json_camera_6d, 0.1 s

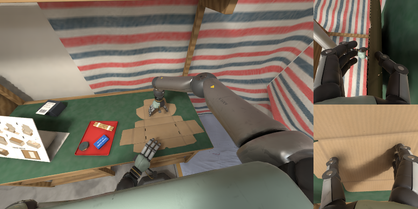R 14 59 872, -1 64 77, -99 12 -11, 126, tips 0 -76 145, 23 74 147, 0 74 146, -23 74 147. L -8 232 598, 58 -62 52, -1 64 77, 39, tips 0 30 144, 23 -27 147, 0 -27 147, -23 -27 147. Base. Head -10 50. Camera 1468, 0 -64 -77
{"right": {"position": [0.014, 0.059, 0.872], "rotation": [0.162, 0.761, -0.629, -0.987, 0.121, -0.107], "gripper": 0.126, "thumb": [0.000, -0.076, 0.145], "index": [0.023, 0.074, 0.147], "middle": [0.000, 0.074, 0.146], "ring": [-0.023, 0.074, 0.147]}, "left": {"position": [-0.008, 0.232, 0.598], "rotation": [0.815, 0.448, -0.368, -0.005, 0.641, 0.768], "gripper": 0.039, "thumb": [0.000, 0.030, 0.144], "index": [0.023, -0.027, 0.147], "middle": [0.000, -0.027, 0.147], "ring": [-0.023, -0.027, 0.147]}, "base": [0.000, 0.000, 0.000], "head": [-0.173, 0.873]}

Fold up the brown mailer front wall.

{"right": {"position": [0.014, 0.060, 0.873], "rotation": [0.163, 0.760, -0.629, -0.987, 0.122, -0.108], "gripper": 0.126, "thumb": [0.000, -0.075, 0.145], "index": [0.023, 0.074, 0.146], "middle": [0.000, 0.074, 0.147], "ring": [-0.023, 0.074, 0.146]}, "left": {"position": [-0.010, 0.201, 0.592], "rotation": [0.814, 0.441, -0.378, 0.000, 0.650, 0.760], "gripper": 0.040, "thumb": [0.000, 0.029, 0.145], "index": [0.023, -0.028, 0.147], "middle": [0.000, -0.028, 0.147], "ring": [-0.023, -0.028, 0.147]}, "base": [0.000, 0.000, 0.000], "head": [-0.174, 0.873]}
